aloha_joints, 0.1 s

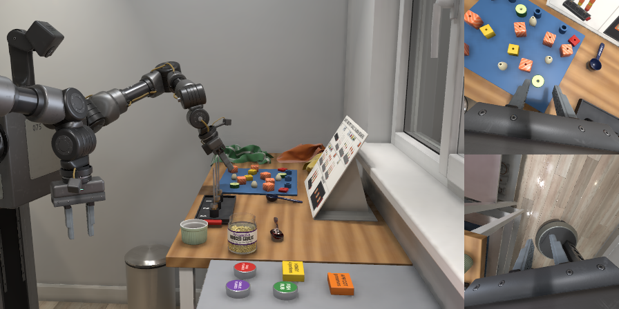R joints 125 41 -115 134 -72 18 45, 400 -268 102, 0 0 -100, -71 -71 0, 32. L joints 132 60 -135 123 -72 -19 -4, 510 479 96, 46 26 -85, 50 -87 0, 46. Torso joints 656. Base. Camera 1056 -1172 511, -30 93 -21, 95 31 0
[2.310, 1.049, -2.353, 2.142, -1.254, -0.328, -0.066, 0.42, 2.181, 0.721, -2.000, 2.346, -1.251, 0.316, 0.793, 0.29, 0.656, 0.000, 0.000, 0.000]

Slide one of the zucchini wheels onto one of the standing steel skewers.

[2.203, 1.086, -2.297, 2.111, -1.241, -0.392, -0.110, 0.46, 2.180, 0.723, -2.002, 2.346, -1.251, 0.314, 0.790, 0.29, 0.656, 0.000, 0.000, 0.000]
